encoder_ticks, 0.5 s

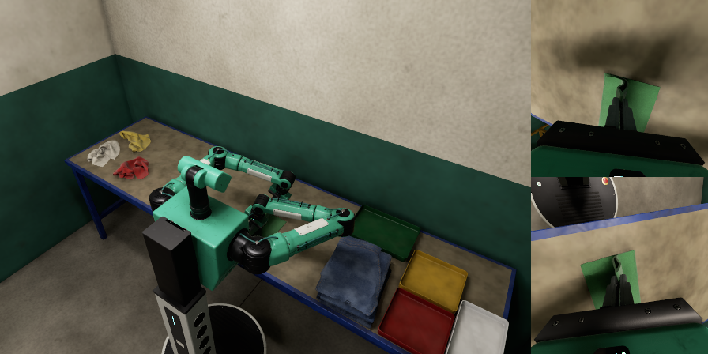R joints 88 30 -98 133 77 -66 106, 361 -3 124, 0 33 -94, 1 94 33, 4. L joints 89 7 -97 84 86 -102 -104, 576 -3 123, 0 34 -94, -1 -94 -34, 4. Torso joints 616. Base. Camera -639 -777 1470, 64 44 -63, 56 -83 0
3044,2391,934,3567,2924,1297,3252,4,3065,2129,940,3004,3022,890,869,4,616,0,0,2048

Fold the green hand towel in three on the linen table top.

3001,2471,897,3590,2853,1373,3208,2,3052,2059,896,2934,3014,882,871,0,612,0,0,2048
